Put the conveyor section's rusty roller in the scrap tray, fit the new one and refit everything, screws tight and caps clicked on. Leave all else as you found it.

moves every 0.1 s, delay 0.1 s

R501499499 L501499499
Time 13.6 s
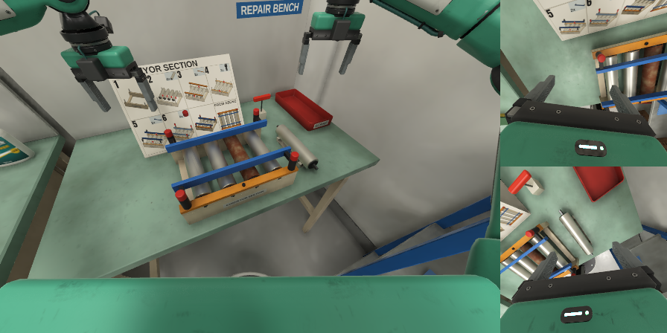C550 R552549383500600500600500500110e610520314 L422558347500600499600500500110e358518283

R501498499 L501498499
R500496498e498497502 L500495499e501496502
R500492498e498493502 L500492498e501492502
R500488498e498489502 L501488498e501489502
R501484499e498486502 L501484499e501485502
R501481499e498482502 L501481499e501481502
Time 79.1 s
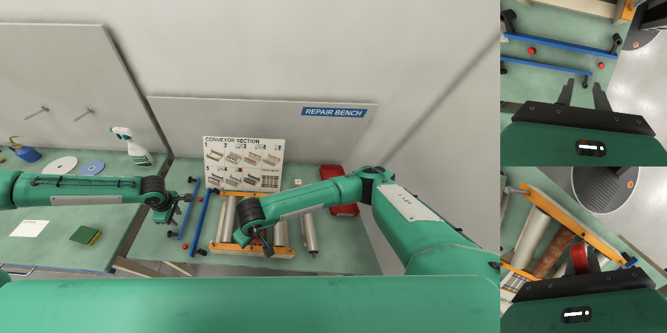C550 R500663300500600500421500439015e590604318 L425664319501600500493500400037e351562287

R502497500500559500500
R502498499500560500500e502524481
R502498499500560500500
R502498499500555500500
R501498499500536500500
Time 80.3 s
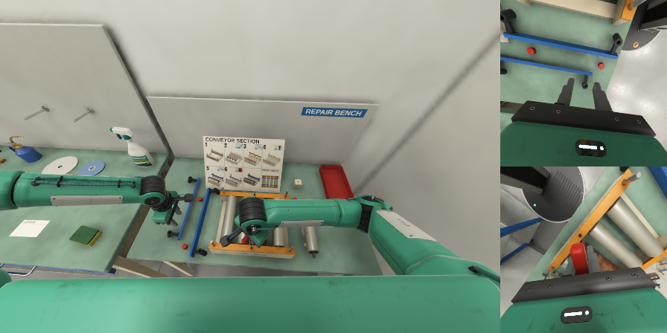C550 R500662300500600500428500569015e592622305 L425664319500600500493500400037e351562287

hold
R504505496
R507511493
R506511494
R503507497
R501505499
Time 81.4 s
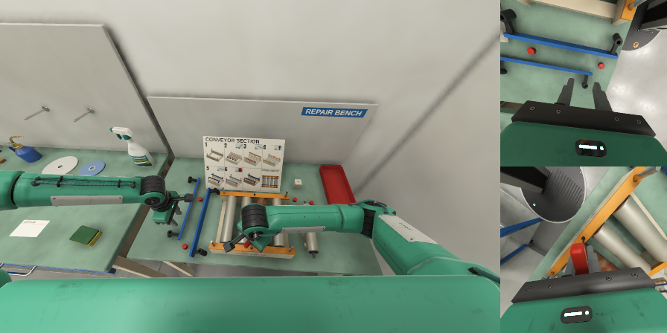C550 R502669298500600500428500569015e594624302 L425664319500600500493500400037e351562287

hold
R500500500500477500500
R499500500500454500500
R499500500500444500500e497472526
R499500499500444500500
R499500498501444500500
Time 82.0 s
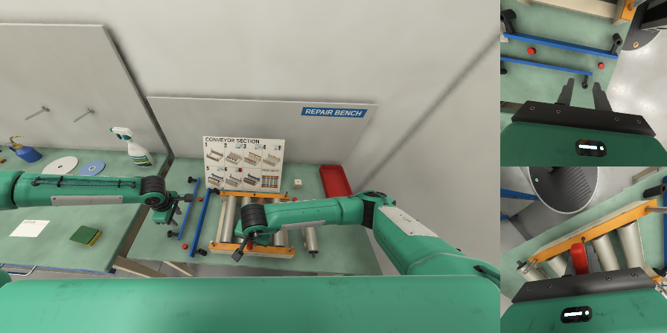C550 R501669299500600500403500523015e593617308 L425664320500600500493500400037e351562287

R499500498501444500500
R499500498500444500500e492472520
R500500498500444500500
R500500497500444500500
R500500497501444500500
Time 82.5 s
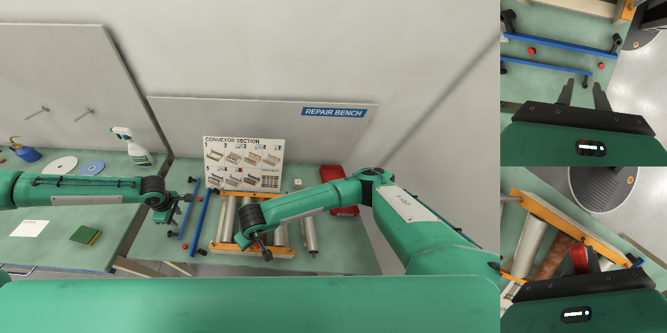C550 R500669299500600500430500429015e590603319 L425664320500600500493500400037e351562287

R501500497501444499500e488473516
R501500497500444499500
R502500497500444499500
R502500497500444500500e487472512
R502500497500444500500
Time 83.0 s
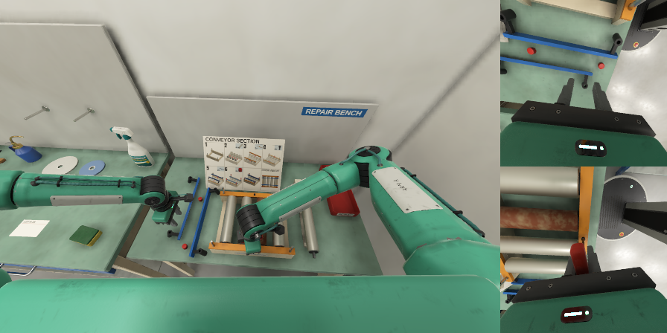C550 R500669297500600500526500403015e584589327 L425664319500600500493500400037e351562287

R502500498500444500500
R502500498500444500500
R503500498501444500500e482472508
R503500499501444500500
R502500499500444500500
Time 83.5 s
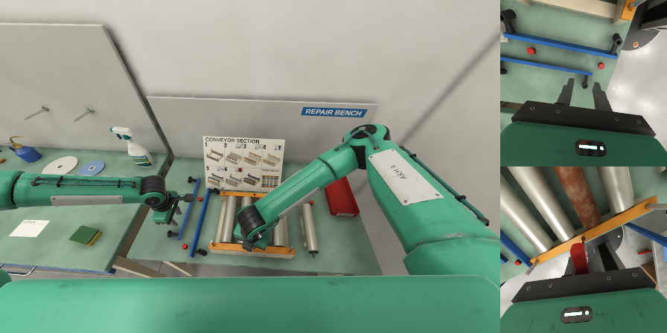C550 R501669297500600500596500472015e576574332 L425664319500600500493500400037e351562287

R502501499500445499500
R502501500501444500500e479473504
R502501500501444501500
R501501500501443500500e488487501
R501501500500444500500e494495500
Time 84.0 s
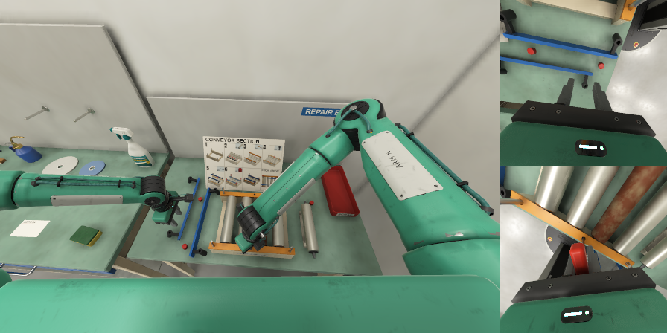C550 R502669297500600500573500569015e566560335 L425664319500600500493500400037e351562287

R500500500500450501500e500498500
R500496499500473501500e506501500
R499492498500501501500e510503500
R499491498500530501500
R499493499500550500500
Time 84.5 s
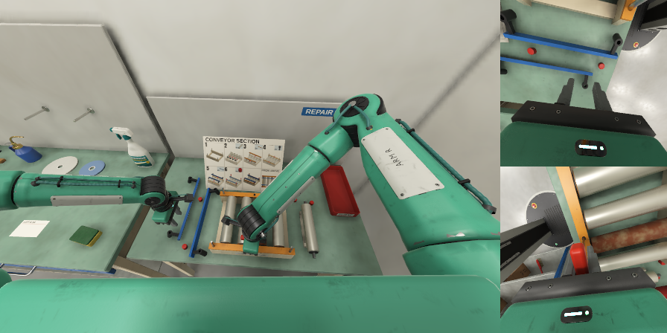C550 R502667297500600500520500598015e566558334 L425664319500600500493500400037e351562287

R500496499500558500500
R500498499500560500500
R500498499500560500500
R499498500501560500500
R499498500501560500500e514525493
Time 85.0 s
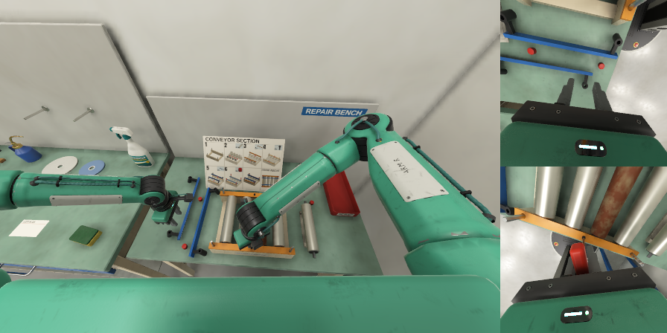C550 R501665297501600499594500534015e577571332 L425663319500600500493500400037e351562287

R499498500500559501500
R499498500500559501500
R500498500500560500500
R500498501500560500500
R499498502501560500500e509524490
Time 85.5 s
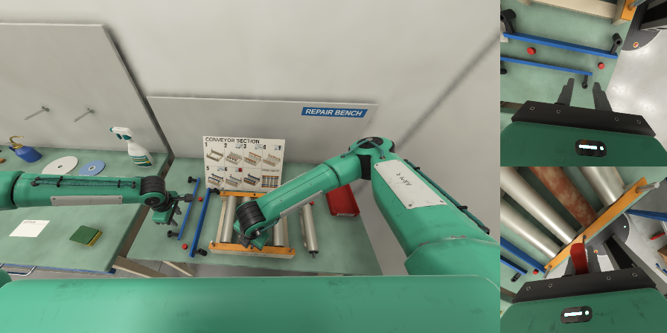C550 R500665298500600499573499432015e584586328 L425664319500600500493500400037e351562287

R500498501501559500500
R500498501500560500500
R501498501500560500500
R501498501500560500500e507524486
R502498501501559500500e505516490
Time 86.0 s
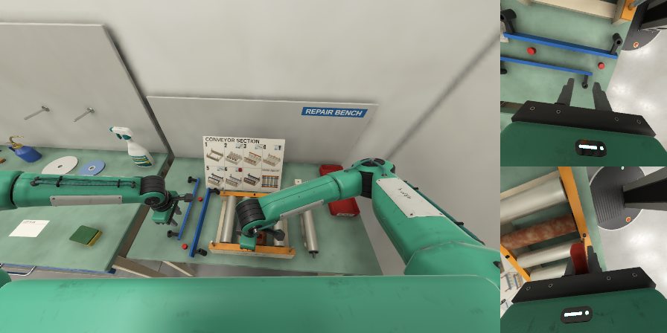C550 R500664299500600499472499404015e589599321 L425664319501600500493500400037e351562287

R502498501501560500500
R501497500500559500500
R501498500500560500500e504525483
R502498500500560500500
R502498499500560500500
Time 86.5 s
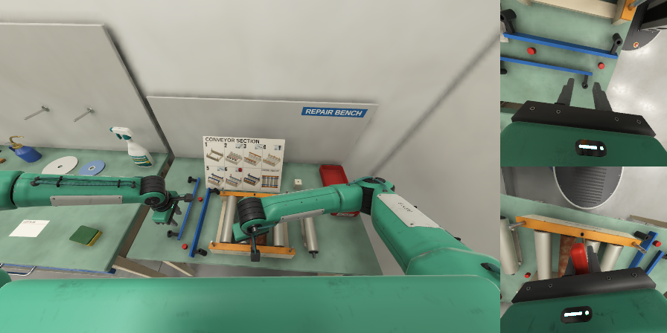C550 R500663300500600500402500481015e591611313 L425664319501600500493500400037e351562287

R502498499500560500500
R502498499501555500500
R502498499501536500500
hold
R501500499500502500500
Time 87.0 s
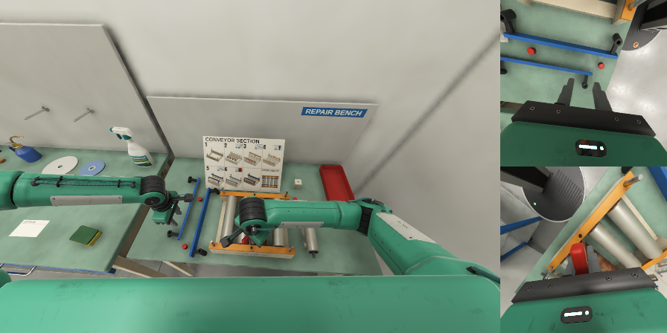C550 R500662300500600500428500570015e591624303 L425664319501600500493500400037e351562287

hold
hold
hold
hold
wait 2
R504505496
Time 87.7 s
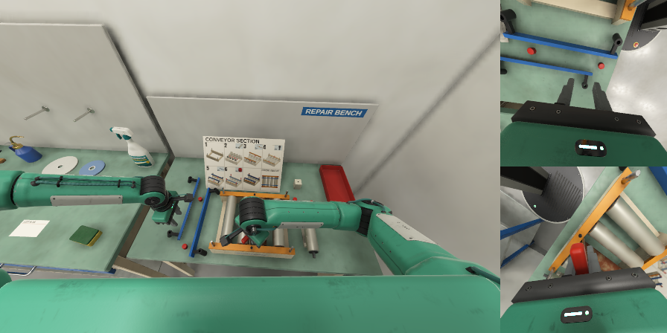C550 R500662300500600500430500571015e591624303 L425664319500600500493500400037e351562287

R506510493
R506510494
R503506497
R501504499
R500505499
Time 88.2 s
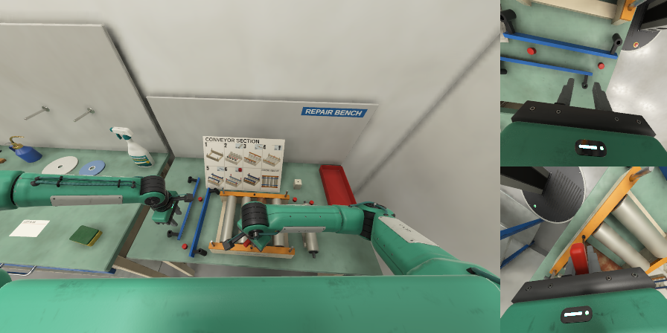C549 R502666298500600500430500571015e593625301 L425664320500600500493500400037e351562287

R500506499
R501507499e501499501
hold
hold
R500500499500477500500
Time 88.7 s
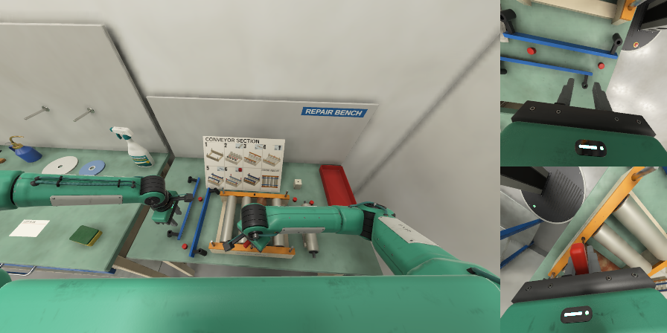C550 R502669298500600500430500571015e594625300 L425664320500600500493500400037e351562287

R499500500500454500500
R499500500500444500500
R499500499500444500500
R499500498501444500500e495472523
R499500498501443500500
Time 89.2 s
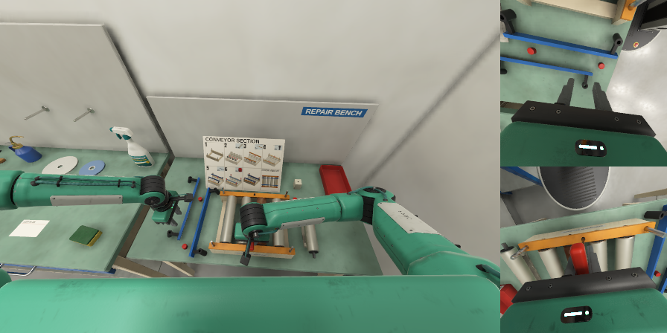C550 R501669299500600500400500495015e593616309 L425664320500600500493500400037e351562287

R500500498500444500500
R500500498500444500500
R500500497500444500500
R500500497500444500500e490472518
R501500497500444500500
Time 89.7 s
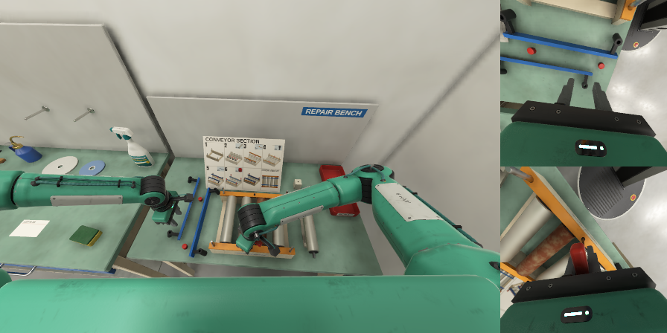C550 R500669298500600500454500411015e589602320 L425664319500600500493500400037e351562287

R501500497500444500500
R501500497501443500500
R502500497501444500500
R502500498500444500500e486471512
R502500498500444499500
